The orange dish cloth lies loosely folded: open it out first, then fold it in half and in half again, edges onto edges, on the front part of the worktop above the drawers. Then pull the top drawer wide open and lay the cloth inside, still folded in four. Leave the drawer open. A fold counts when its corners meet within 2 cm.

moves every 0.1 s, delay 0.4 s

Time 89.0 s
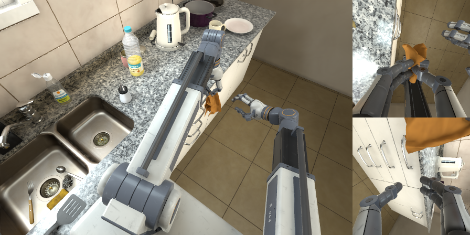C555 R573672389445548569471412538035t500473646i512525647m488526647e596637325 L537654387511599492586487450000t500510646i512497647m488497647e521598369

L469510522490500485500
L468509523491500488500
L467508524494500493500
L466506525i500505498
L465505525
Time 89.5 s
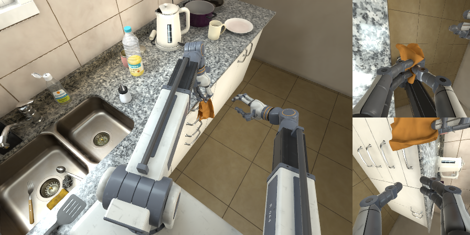C555 R573672389445548569471412538035t500473646i512525647m488526647e596637325 L529667394529593478575464444000t500510646i512497647m488497647e503611383

L465505524
L467504523501500501500
L471503521502500502500
L474503518503500504500
L477502516504500505500
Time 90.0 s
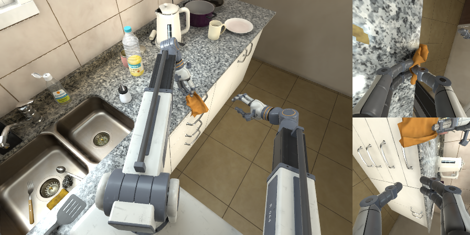C555 R573672389445548569471412538035t500473646i512525647m488526647e596637325 L512671406538588472571453448000t500510646i512497647m488497647e486616398

L480501514504500505500
L484500512504500505500
L490500506
L496499502
hold
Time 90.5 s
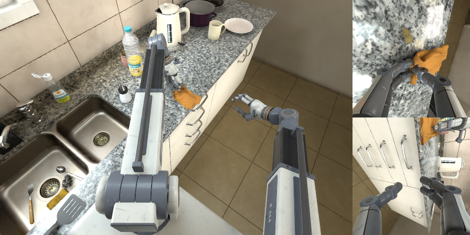C555 R573672389445548569471412538035t500473646i512525647m488526647e596637325 L498673416533591475573459446000t500510646i512497647m488497647e478616406

hold
hold
L502492496501498501500
L504484494502496503500
L506474490503493505500
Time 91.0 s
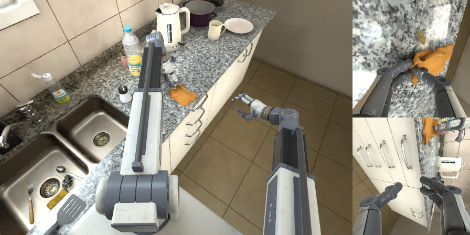C555 R573672389445548569471412538035t500473646i512525647m488526647e596637325 L495674419530593478575463445000t500510646i512497647m488497647e477616407

L507467488504491506500
L506463485504489507500
L504465484504487507500
L500470485502485506500
L498476487501484504500
L496479488501483503500
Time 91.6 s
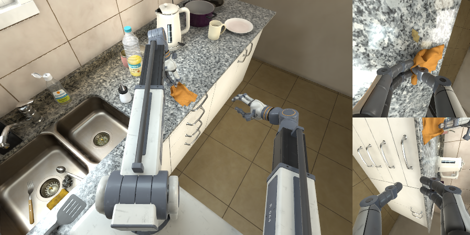C555 R573672389445548569471412538035t500473646i512525647m488526647e596637325 L497663415525596485582471452000t500510646i512497647m488497647e482604397

L494480487501482502500
L493480486501482502500
L493482487500484503500
L495486490500487502500
L497490493500491501500
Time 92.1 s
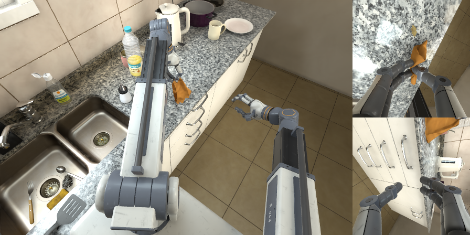C555 R573672389445548569471412538035t500473646i512525647m488526647e596637325 L497652410520598494594479472000t500510646i512497647m488497647e484595388

L498494496
L500497498500499501500
hold
hold
hold
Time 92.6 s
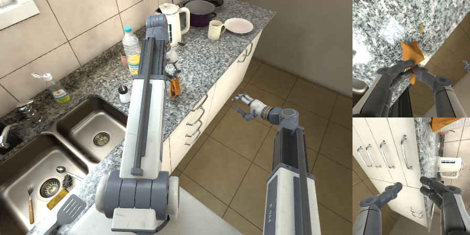C555 R573672389445548569471412538035t500473646i512525647m488526647e596637325 L494644405518598499598482497000t500509646i512497647m488497647e483589380

hold
hold
hold
hold
hold
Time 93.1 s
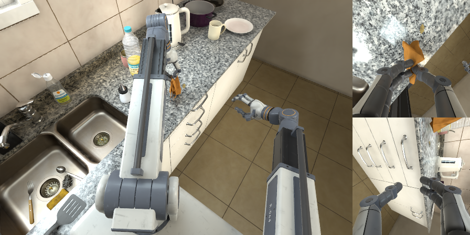C555 R573672389445548569471412538035t500473646i512525647m488526647e596637325 L494644404517599499599483497000t500509646i512497647m488497647e483588379

hold
hold
hold
hold
hold
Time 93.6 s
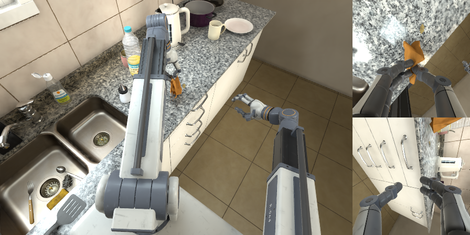C555 R573672389445548569471412538035t500473646i512525647m488526647e596637325 L494644404517599499599483497000t500509646i512497647m488497647e483588379

hold
hold
R499498499500501501500t500503500i500497500m500497500 L500498499500499500500
R498498499500501502500t500505500i500495500m500495500
R496497498499501503500t500505500i500495500m500495500 L500497499500498500500
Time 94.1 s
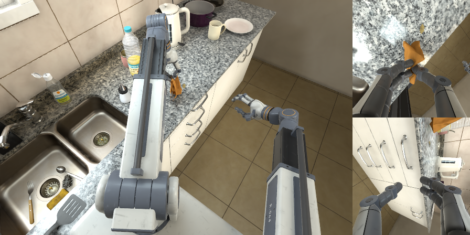C555 R573672389445548569471412538035t500473646i512525647m488526647e596637325 L494644404517599499599483497000t500509646i512497647m488497647e483588379

R494496498497502505500t500503499i500497499m500498499 L500496500500497501500
R489494497495504508500t500501500i500498500m500498500 L500495501500496501500
R484493496493506512500i500499500 L500495501500495501500
R481492495492507514500 L501494501500493502500
R480491495491507515500 L501493501499492502500
R480491495491507516500 L501493501499492502500
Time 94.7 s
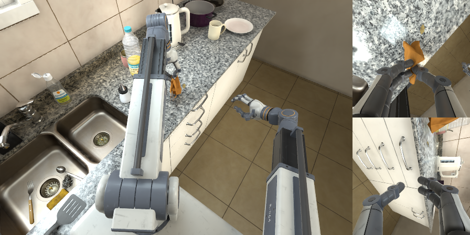C555 R571671389444546569477412541025t500479645i512520646m488521646e594637324 L494643405516599500599484501000t500509646i512497647m488497647e484587380

R479491495491508516500 L500493502499492502500
R479491495491508516500 L501493502500492502500
R479491495491508516500 L501493502500492502500
R479491495492507516500 L501494501500492502500
R479491495492507516500 L501494501499492502500
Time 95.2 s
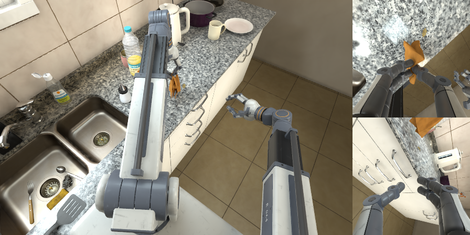C555 R562668387441542569504417555024t500478645i512520647m488520647e587636321 L494641406513599500598487513000t500509646i512497647m488497647e485585381

R479491495491507516500 L501493501499492502500
R479491495491508516500 L501493502499492503500
R480491495491508516500 L501493502500492503500
R480491495491508516500 L501493502500492502500
R479491495491507516500 L501493502500492502500
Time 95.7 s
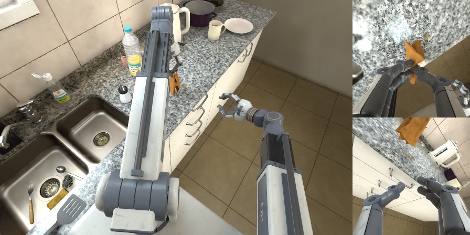C555 R551664385440537571533431564024t500478645i512520647m488520647e579635318 L494638407510600501596490527000t500509646i512497647m488497647e487583382

R479491495491507515500 L501493502499492502500
R479491495491507515500 L501493502499492502500
R479490495492508516500 L501493501499492502500
R479491494492508516500 L501494501500493502500
R479491494491508516500 L501494502500493502500
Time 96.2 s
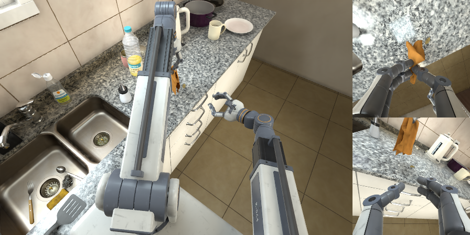C555 R541660383440532573558455568024t500478645i512520647m488520647e570634314 L495635409505600501591494540000t500509646i512497647m488497647e490580383

R480491495491507515500 L501494502500493502500
R482492496492506514500 L501494501499494502500
R487494496495505510500 L501495500499495501500
R491495497497504507500 L500496500500496501500
R495497498498502504500 L500497500
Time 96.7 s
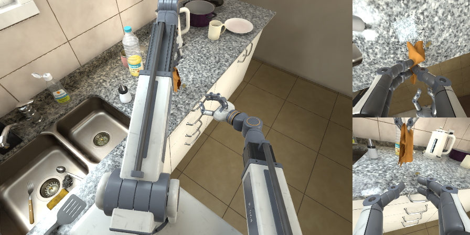C555 R531656381442528576574481564024t500478645i512520647m488520647e563633310 L495633410502600501586498551000t500509646i512497647m488497647e492578385

R497498499 L500497500500498501500
R499498499499500501500
hold
hold
hold
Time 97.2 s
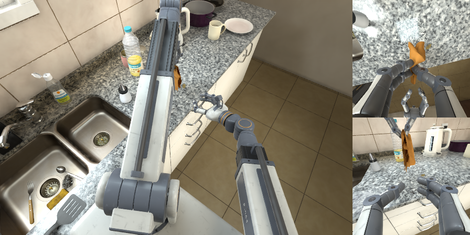C555 R525654380443526578581500559024t500478645i512520647m488520647e557632308 L495631411500600500582500557000t500509646i512497647m488497647e493577386

R500499499
hold
hold
hold
hold
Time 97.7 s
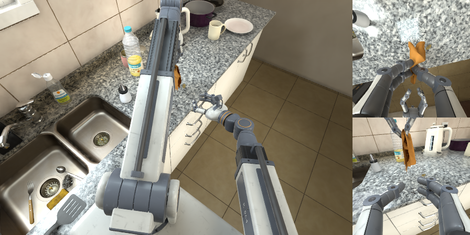C555 R525654380443526578581501559024t500478645i512520647m488520647e557631308 L495631411500600500581501558000t500509646i512497647m488497647e493577387

hold
hold
hold
hold
hold
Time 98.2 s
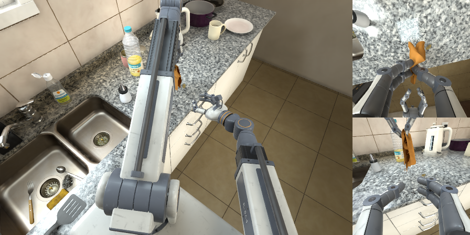C555 R525654380443526578581501559024t500478645i512520647m488520647e557632308 L495631411500600500581501558000t500509646i512497647m488497647e493577387

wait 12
R497497504
R493495510
R488493520
R485491526
R482489531
R482490530
R484492526
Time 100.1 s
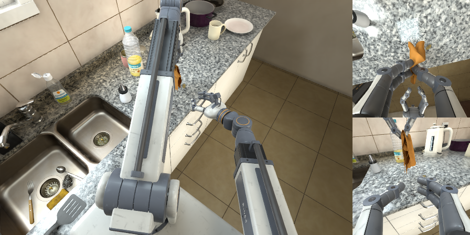C555 R522653384443526578581501559024t500478645i512520647m488520647e555631312 L495631411500600500581501558000t500509646i512497647m488497647e493577387

R487495520
R489498515
R491501512
R492502511
R492503510
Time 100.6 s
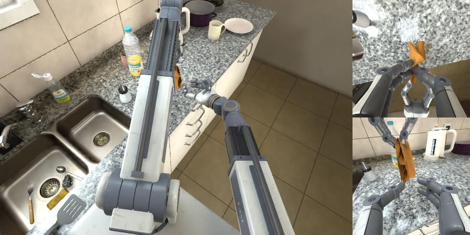C555 R515649397443526578581501559024t500478645i512520647m488520647e549629323 L495631411500600500581501558000t500509646i512497647m488497647e493577386

R492502510
R493502509
R496501505
hold
hold
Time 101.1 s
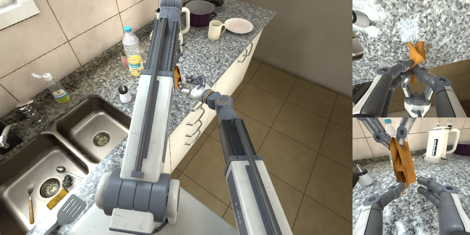C555 R510650404443526578581501559024t500478645i512520647m488520647e545630331 L495631411500600500581501558000t500509646i512497647m488497647e493577386

hold
hold
hold
R501498499
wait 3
R500499500
R499499501t500504500i500496500m500496500
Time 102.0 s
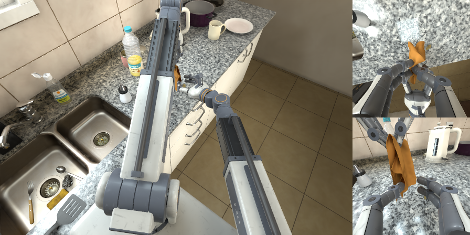C555 R508651406443526578581501559024t500478645i512520647m488520647e544631333 L495631411500600500581501558000t500509646i512497647m488497647e493577386

Rt500505500i500495500m500495500
Rt500505500i500495500m500495500
Rt500505500i500495500m500495500
Rt500505500i500495500m500495500
Rt500505500i500495500m500495500
Rt500505500i500495500m500495500
Rt500505500i500495500m500495500
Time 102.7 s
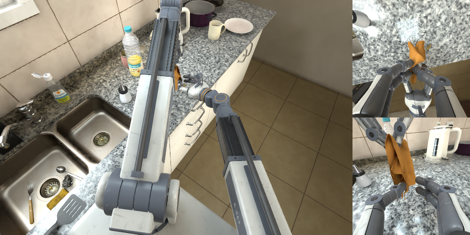C555 R508651407443526578581501559014t500484645i512515647m488515647e544631334 L495631411500600500581501558000t500509646i512497647m488497647e493577386

Rt500505500i500495500m500495500
Rt500505500i500495500m500495500
Rt500505500i500494500m500495500
Rt500505500i500494500m500494500
Rt500504498i500496498m500496498
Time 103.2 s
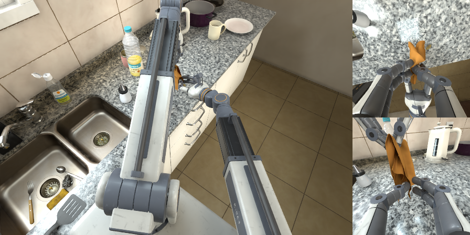C555 R508651407443526578581501559000t500491645i512508647m488508647e544631334 L495631411500600500581501558000t500509646i512497647m488497647e493577386

Rt500507497i500495497m500494497
Ri500494497
Rm500494498
hold
hold
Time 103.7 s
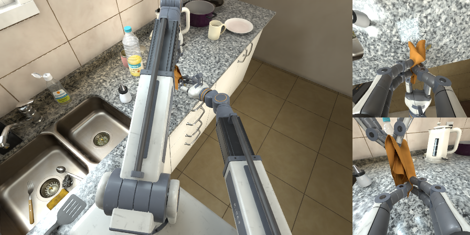C555 R508651407443526578581501559000t500493647i512504648m488505648e544631334 L495631411500600500581501558000t500509646i512497647m488497647e493577386

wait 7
Lt500495498
Lt500498499i500500499m500499499
Lt500505500i500491500m500491500
Lt500508500i500487500m500487500
Lt500509500i500487500
Lt500505500i500492500m500493500
Li500497500
hold
hold
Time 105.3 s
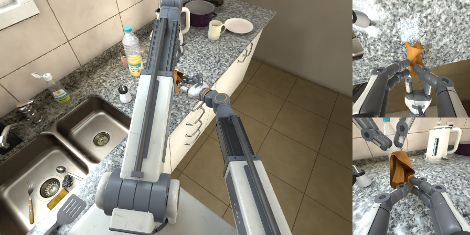C555 R508651407443526578581501559000t500494646i512504648m488505648e544631334 L495631411500600500581501558013t500516646i512486647m488486646e493577386

hold
hold
hold
R500498499 L497491499500502500500t500501500i500499500m500499500
R500497499 L492484499500504500500t500504500i500496500m500496500
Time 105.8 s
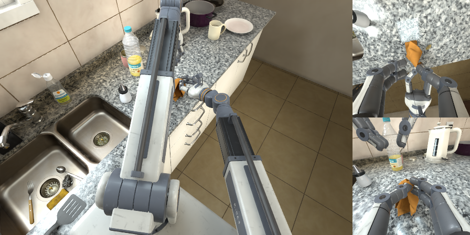C555 R508651407443526578581501559000t500494646i512504648m488505648e544631334 L495631411500600500581501558018t500518646i512483647m488483646e493577386

R500495499501500499500 L487480499500505500500t500505500i500495500m500495500
R500494499502500498500 L484481498500506500500
R499492500504499494500 L484484498500507500500
R498490501505497490500 L484490498500507500500
R498487502507496486500 L482494498500508500500
R498486502508496485500 L479496497500509500500
R498486502509496484500 L477496496500510500500
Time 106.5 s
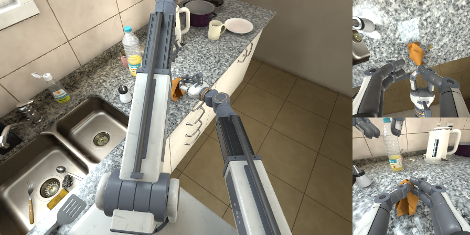C555 R508650407444526578581498559000t500494646i512504648m488505648e543629334 L490624411500600500586500552027t500523646i512479647m488479646e488570387

R498485502509496484500 L477497496500510500500
R498486502508496483500 L478496497501509500500
R498486502508496484500 L478496497501509500500
R498486503509495484500 L477497497500509500500
R497486503509495484500 L478498497500509500500
